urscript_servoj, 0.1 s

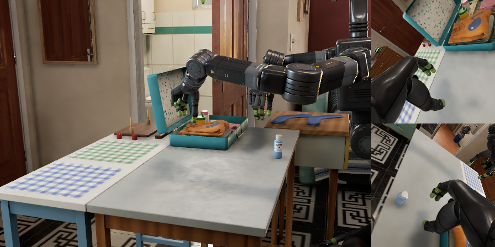R joints 87 11 -82 113 68 -66 30, 334 141 151, 0 0 -100, 27 96 0, 56, tips 15 11 124, 24 82 125, 6 83 126, -10 40 66, -21 39 59. L joints 82 67 -68 81 106 -63 -34, 553 376 182, 8 -7 -99, -72 68 -11, 67, tips 15 -6 124, 23 -88 126, 6 -88 125, -10 -40 66, -21 -39 59. Torso joints 247. Base. Camera 92 1668 460, 33 -92 -22, -94 -34 -2
servoj([1.5188, 0.1835, -1.4381, 1.9637, 1.1850, -1.1451, 0.5173]) # right
rq_move(106) # right
set_thumb([0.015, 0.011, 0.124]) # right
set_index([0.024, 0.082, 0.125]) # right
set_middle([0.006, 0.083, 0.126]) # right
set_ring([-0.010, 0.040, 0.066]) # right
set_little([-0.021, 0.039, 0.059]) # right
servoj([1.4260, 1.1702, -1.1797, 1.4224, 1.8572, -1.0941, -0.5994]) # left
rq_move(77) # left
set_thumb([0.015, -0.006, 0.124]) # left
set_index([0.023, -0.088, 0.126]) # left
set_middle([0.006, -0.088, 0.125]) # left
set_ring([-0.010, -0.040, 0.066]) # left
set_little([-0.021, -0.039, 0.059]) # left
set_torso([0.247])
set_base([0.000, 0.000, 0.0000])

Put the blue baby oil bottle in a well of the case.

servoj([1.5068, 0.1136, -1.4551, 1.9560, 1.1734, -1.1395, 0.5099]) # right
rq_move(105) # right
set_ring([-0.010, 0.040, 0.065]) # right
set_little([-0.021, 0.039, 0.060]) # right
rq_move(78) # left
set_index([0.023, -0.087, 0.126]) # left
set_middle([0.006, -0.087, 0.125]) # left
